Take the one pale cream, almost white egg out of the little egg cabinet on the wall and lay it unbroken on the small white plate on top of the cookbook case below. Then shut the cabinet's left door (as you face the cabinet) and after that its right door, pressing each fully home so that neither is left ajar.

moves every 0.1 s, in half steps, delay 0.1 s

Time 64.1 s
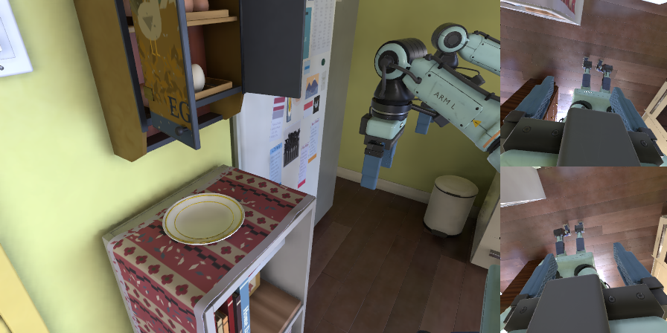C529 R624580453500600500560500580094e687557432 L567580388500600500560500580094e607558336

hold
R500494500 L500494500
R499482501e500480500 L500480500e499480499
R497462500e501460501 L499462501e498458496
R496444502e503442503 L497444503e497440494
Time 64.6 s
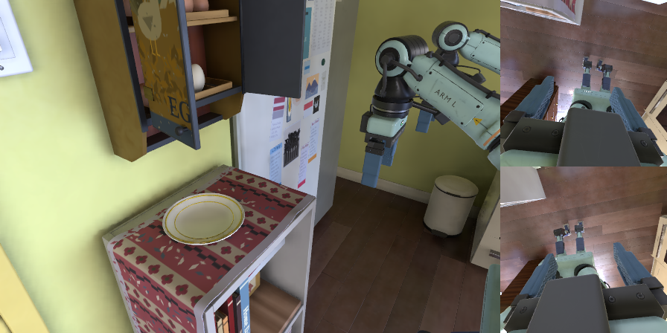C529 R624578453500600500560500580094e687556432 L567578387500600500560500580094e607558336

R494434503501500501500e499438504 L494434503500500500500e496436499
R497436503e502438504 L496436502e496436496
R500442500e504436504 L499442501501500501500e497434492
R500448500e507436504 L500450500e496434486
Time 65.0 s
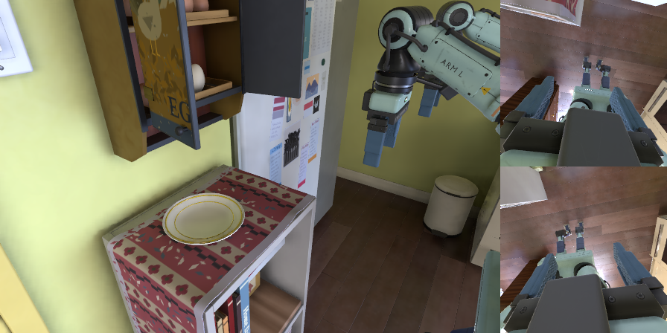C529 R624567453499600501560500580094e687545433 L567567388500600500560500580094e606547336

R499452501e509438505 L500452500e496436486
R500462500e513440504 L500462500e496438483
R504478498499500499500e516450503 L503476497499500499500e499448480
L503494497
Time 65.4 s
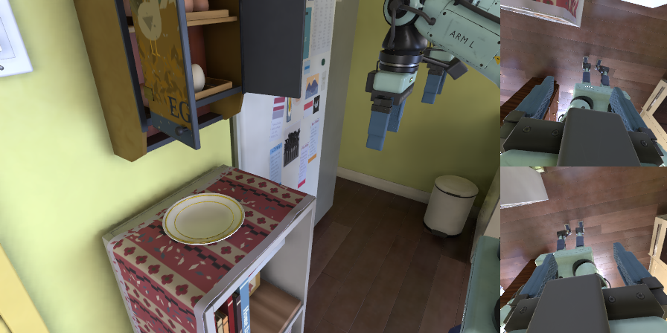C529 R624559453499600501560500580094e688534434 L567558388499600501560500580094e606535334

hold
L504502498
R507496495500500500500
R503496497
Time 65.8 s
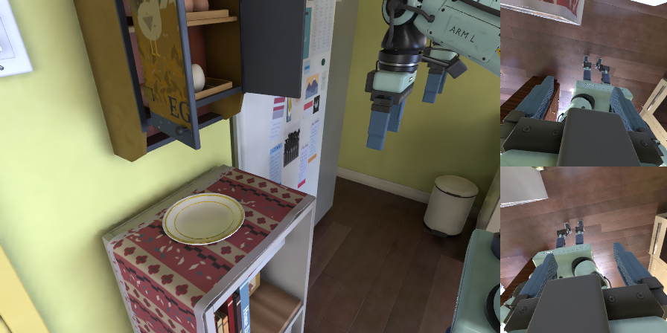C529 R624559453500600500560500580094e690531434 L567559387500600500560500580094e606531331

hold
L489498501501500501500
L480492495505500507500
L462480485511500515496
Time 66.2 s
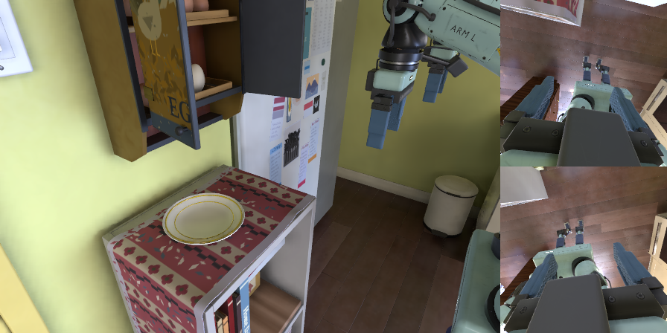C529 R624558453500600500560500580094e690531434 L566558388499600500560500580094e606531332

L439470478517500523500
L419462473521500530497
L408460471524500533500
L405456468527500535497
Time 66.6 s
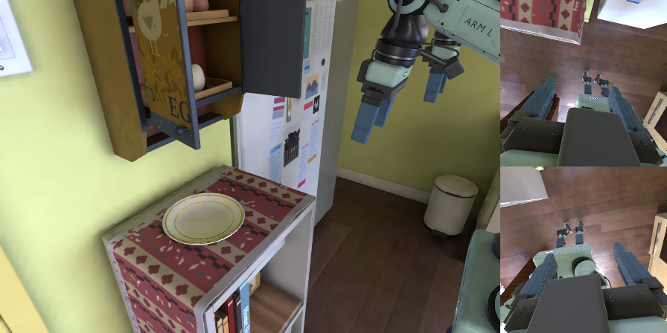C529 R624558453500600500560500580094e690531434 L555553384485598511560500580087e607531329

L406456467527500535500
L408454465526500537497
L408454468526500537500
R499500501 L409454472526500537497
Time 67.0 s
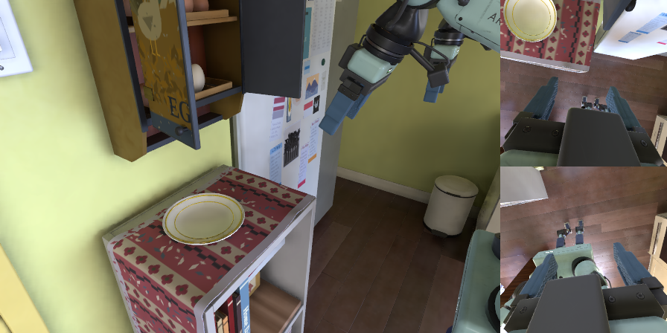C529 R624558453500600500560500580094e690531434 L538545378465590527560500580081e609531323

L411454476526500537500
L416454483526500537497
L419456491526500537500
L422460500527500535500
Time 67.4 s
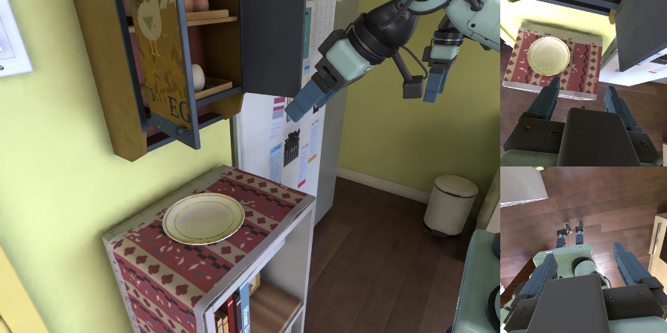C529 R624558453500600500560500580094e690531434 L523537374447574540560500580075e610532320

L425462508527500535500
L430464518527500535496
L436466529529500537500
L442468534527500535500
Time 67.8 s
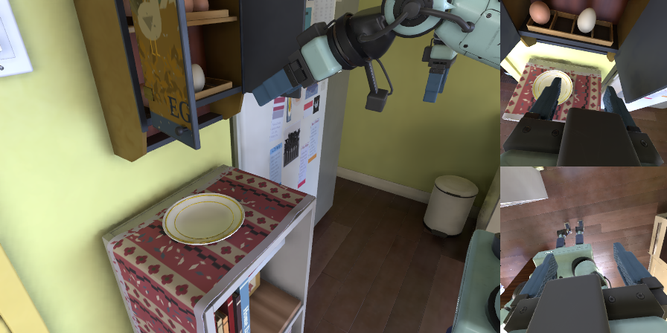C529 R624558453500600500560500580094e690531434 L509530376433554551561500580071e610532319

L447472538526500534500
L455476535521500530497
L466484526517500523500
L478490515511498515500
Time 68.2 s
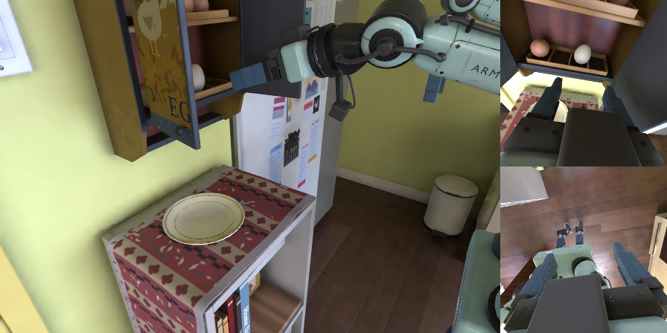C529 R624558453500600500560500580094e690531434 L500525382424531557561500580068e609532319

L490494508
hold
hold
hold
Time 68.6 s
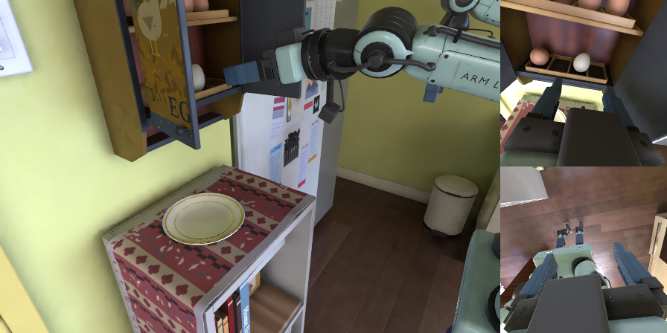C529 R624558453500600500560500580094e690531434 L498524384423526558560500580068e609532320

L486504509503500503500
L470506519505500507503
L445512537511502512500
L427514548512502516496
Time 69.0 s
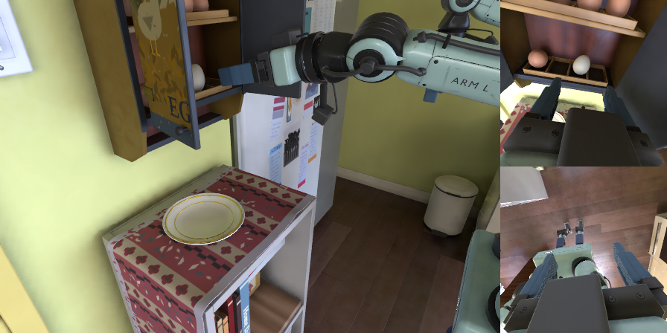C529 R624558453500600500560500580094e690531434 L495525386422523558560500580071e607532321

L416516554514500518500
L416516551512498516500
L426514546509498514500
L436514542
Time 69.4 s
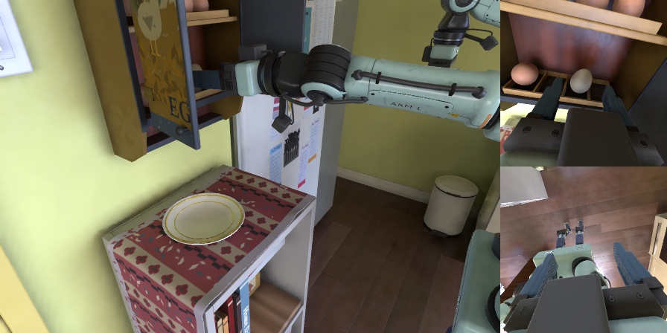C529 R624558453500600500560500580094e690531434 L479528396421509560560500580067e594536333

L449510535
L462508530501500501503
L478504518
L490502508501500501496
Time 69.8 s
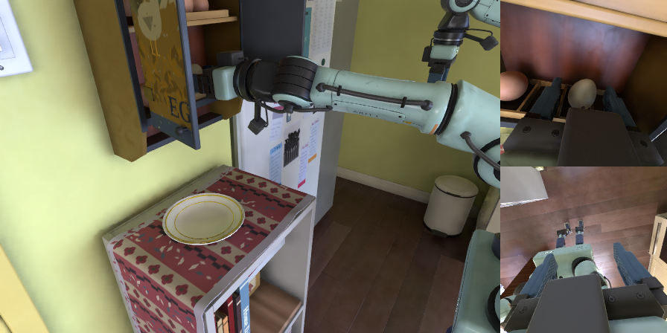C529 R624558453500600500560500580094e690531434 L472530402420507560560500580070e588540338

hold
L501498499500500500496
hold
L501498501500500500496
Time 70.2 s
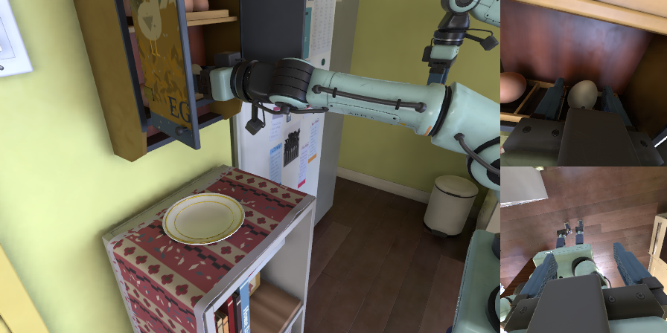C529 R624558453500600500560500580094e690531434 L472530402420507560560500580061e586541339

hold
L499500499500500500496
hold
L499500499500500500496
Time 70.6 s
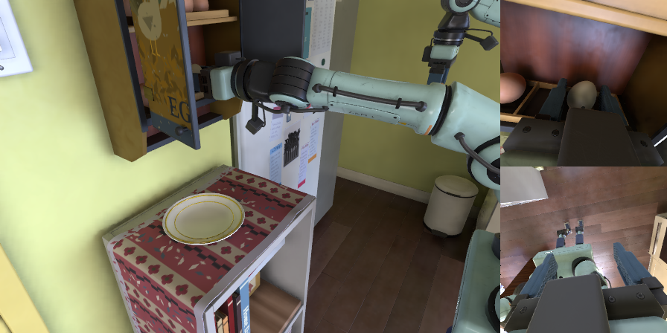C529 R624558453500600500560500580094e690531434 L472530402420507560560500580053e586541339

hold
L500500500500500500496
hold
L500500500500500500496
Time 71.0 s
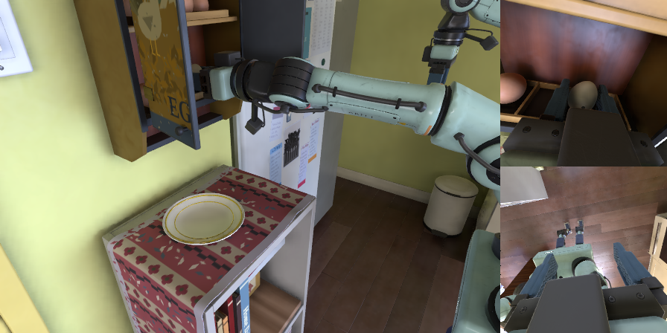C529 R624558453500600500560500580094e690531434 L471530402420507560560500580045e586541339

hold
L500500503500500500496
hold
hold
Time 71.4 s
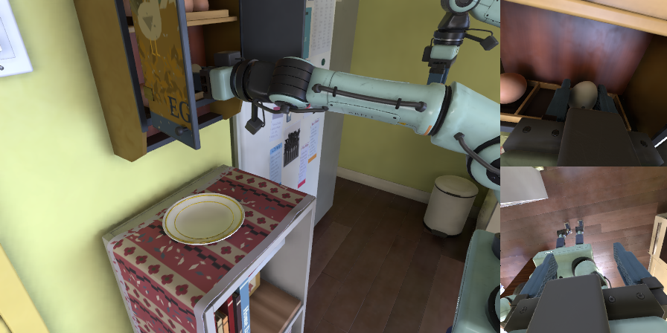C529 R624558453500600500560500580094e690531434 L471530402420507560560500580042e586541340

hold
hold
L503484500
L507468495
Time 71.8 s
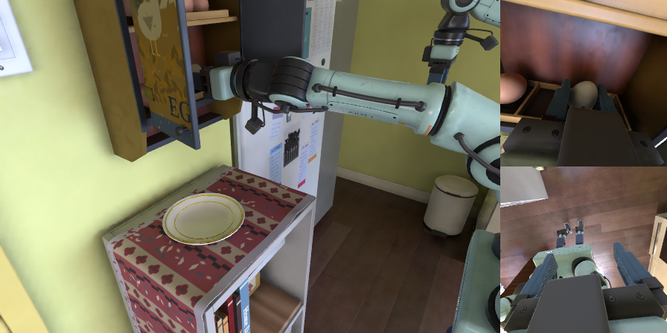C529 R624558453500600500560500580094e690531434 L471530402420507560560500580042e586541340

L526462480
L548470465
L569486444499498499500
L580500432497496494500
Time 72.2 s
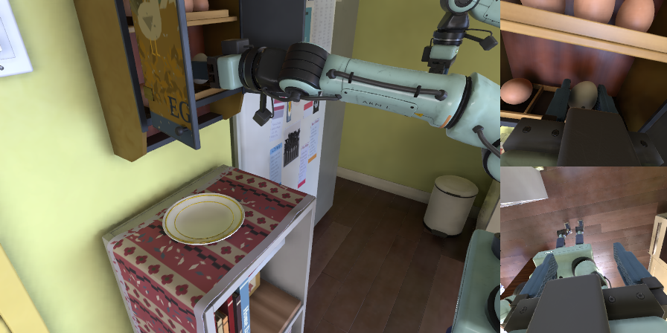C529 R624558453500600500560500580094e689531434 L477524398420507560560500580042e590539338

L573516428494492489500
L562526432491488486500
L548534435489486482500
L538542437486484477500
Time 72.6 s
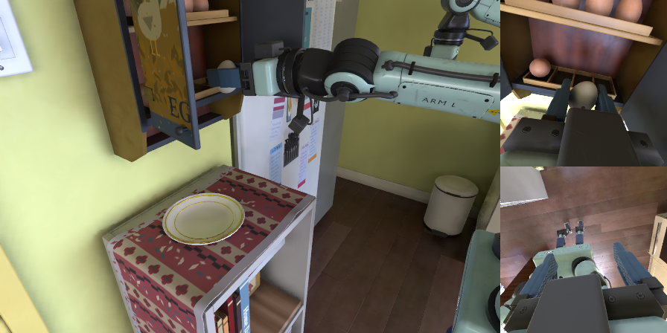C529 R624558453500600500560500580094e689531434 L489527386418514555556500583042e604533325

L528552442483482471500
L517560451481482467500
L508564461481482464500
L503566467481484464500
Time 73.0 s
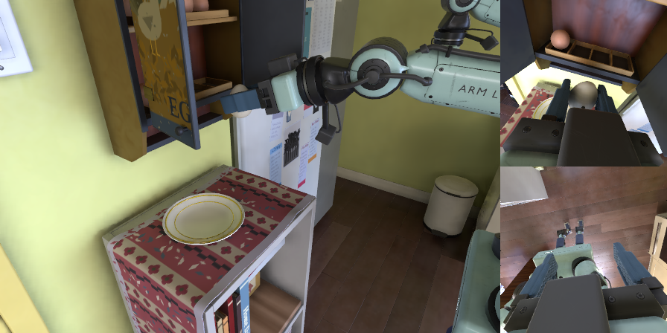C529 R624558453500600500560500580094e689531434 L494536376417534544547500588042e609532319

L501566469482484463500
L503564470484486464500
L504564471485486463500
L503564473485486463500
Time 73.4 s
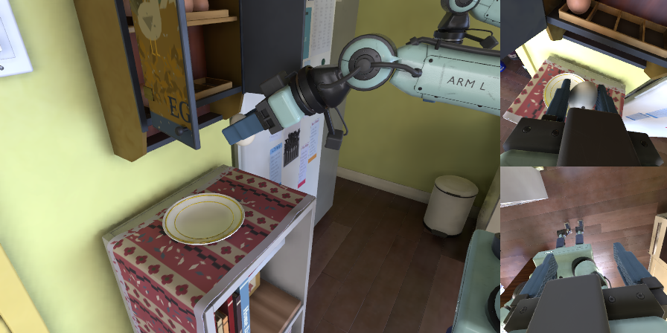C529 R624558453500600500560500580094e690531434 L495549370425558530537500593042e606533323

L504562474485486463500
L506558476487486464500
L506552476490488467500
L505542480493490475500
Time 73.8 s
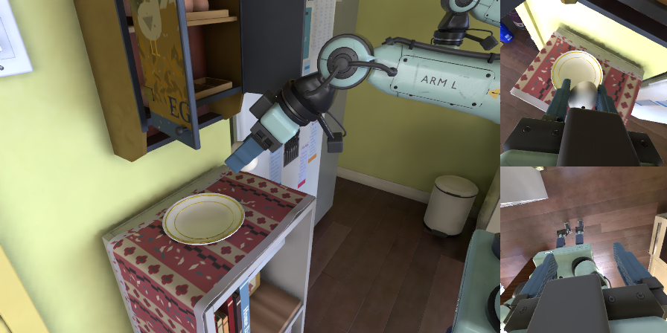C529 R624558453500600500560500580094e690531434 L495559366436574520530500595042e601534327

L504528487495492482500
L503514494
L501506499
hold
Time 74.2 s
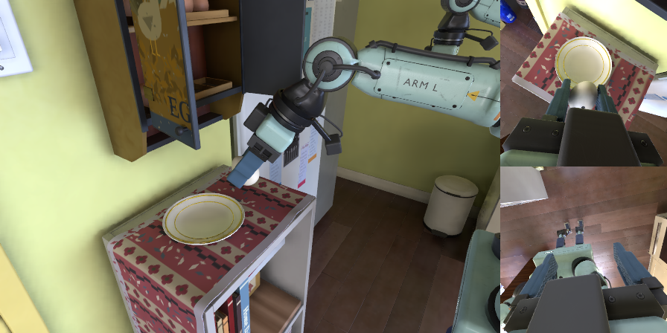C529 R624558453500600500560500580094e690531434 L496564363443581515526500597042e597535330

hold
L499502501
L489514503500500497500
L478530507498500493500
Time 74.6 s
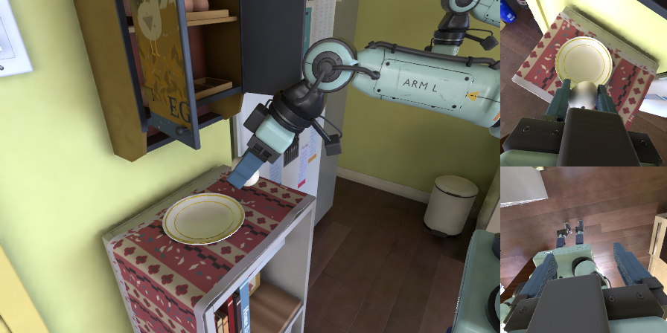C529 R624558453500600500560500580094e690531434 L496564363444581515526500597042e597535330

L461552511498500487500
L450568514495500485500
L441580517495500482500
L441582517495500482500
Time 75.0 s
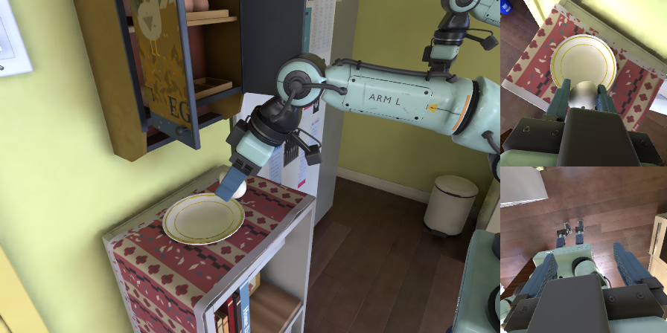C529 R624558453500600500560500580094e690531434 L489573365450586513526500597042e590539335

L450576514496500486500
L461564511
L473548506500500497500
L485534502
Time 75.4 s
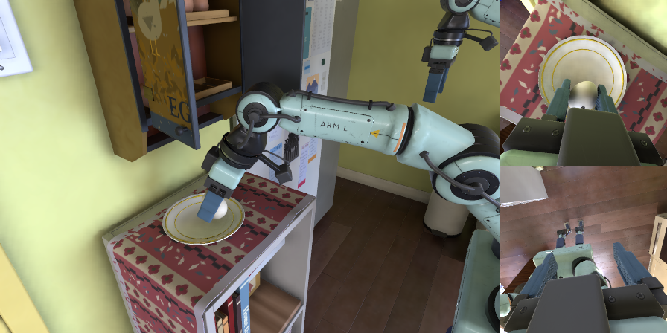C529 R624558453500600500560500580094e690531434 L480587368457590511526500597042e577549343

L493518502
L499508501
hold
hold
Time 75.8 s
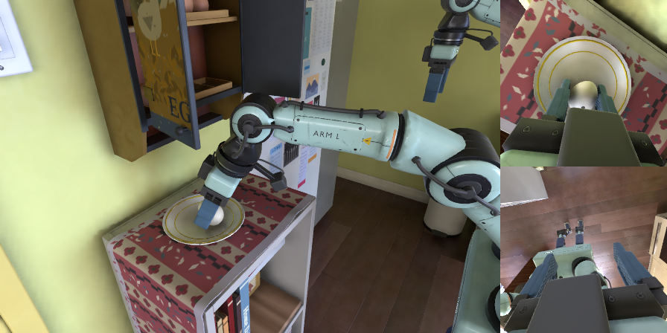C529 R624558453500600500560500580094e690531434 L479590368457590512526500597042e575551344

L500502500500500500522
hold
hold
hold
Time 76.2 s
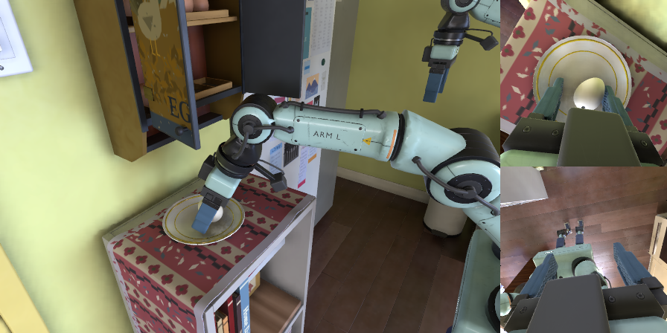C529 R624558453500600500560500580094e690531434 L479590368457590512526500597064e576551344

hold
hold
hold
L507482498
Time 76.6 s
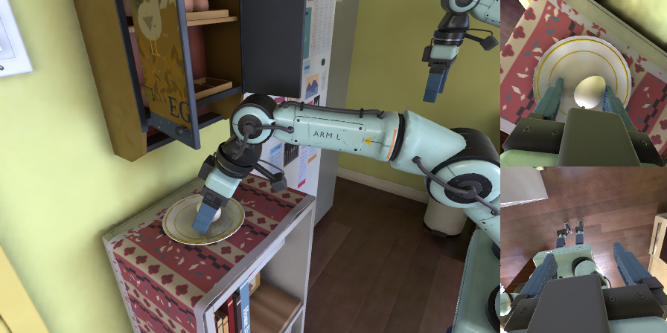C529 R624558453500600500560500580094e690531434 L479590368457590512526500597064e576551344

L515464495502500504496
L528438487502502510500
L539424478504502517479
L543414458507506525500
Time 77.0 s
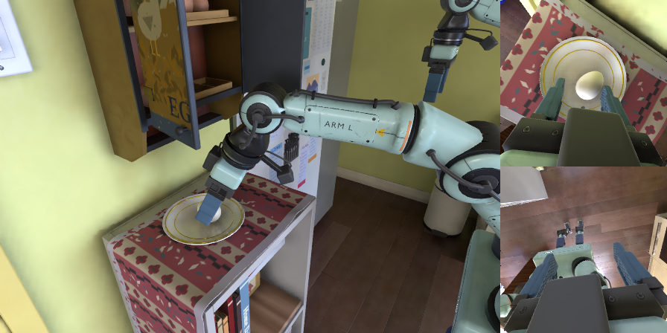C529 R624558453500600500560500580094e689531434 L482583367454588513526500596047e579547342

L544414443509508532482
L542418430510510536500
L540420429513512539485
L535422429515512540500
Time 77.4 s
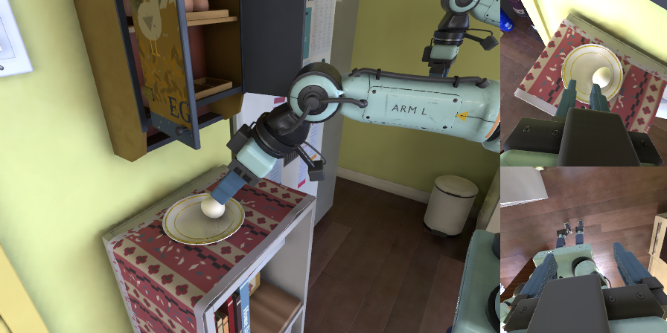C529 R624558453500600500560500580094e689531434 L490566355436574521532500595010e600535325

L528422431515512540490
L515422433515512540500
L502420435516512539500
L490418440516512539500
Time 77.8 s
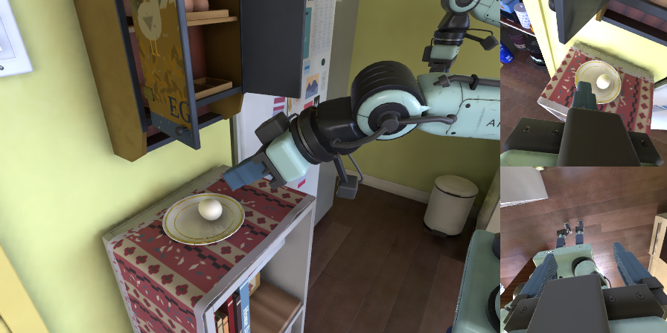C529 R624558453500600500560500580094e689531434 L494554344424556532538500592000e611532317

L480418442518512540500
L473418443518512540500e494510473
L467418444519512539500
L458422460519510536500
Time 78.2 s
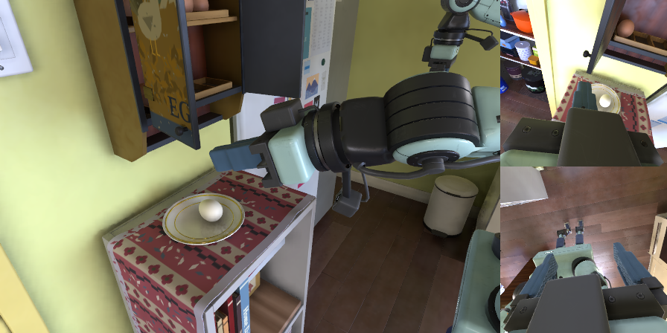C529 R624558453500600500560500580094e690531434 L490539334416533543545500589000e614533312

L449428479517508535500
L440440513514506529500
L434454543508504521500
L450472568505502512500
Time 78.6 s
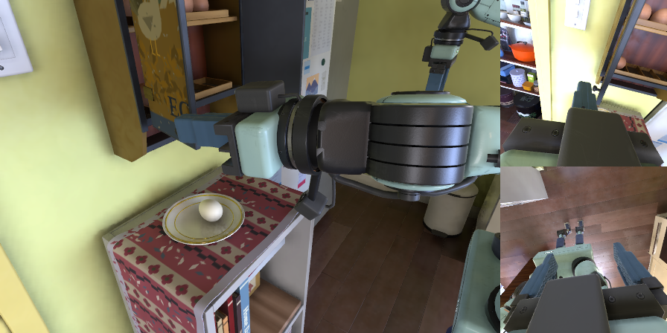C529 R624558453500600500560500580094e690531434 L481527331414512549550500587000e605534316

L476486575505500507500
L511492572503500503500
L537498566501500499500
L549498565498502496500
